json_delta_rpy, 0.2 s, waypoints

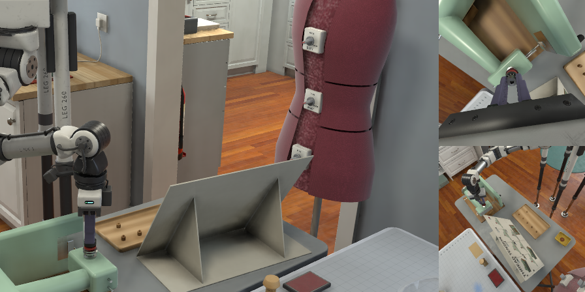R 779 70 164, 0 -1 -100, -96 28 -1, 18. Base. Camera 2052 -250 901, -84 41 -37, 41 91 7

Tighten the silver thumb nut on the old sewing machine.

{"arm": {"position": {"x": 0.0, "y": -0.3, "z": 0.0}, "rotation": {"roll": 0.0, "pitch": 0.1, "yaw": -29.8}, "grip": 0.14}, "base": {"forward": -0.6, "left": -0.4, "turn_left": 0.0}}
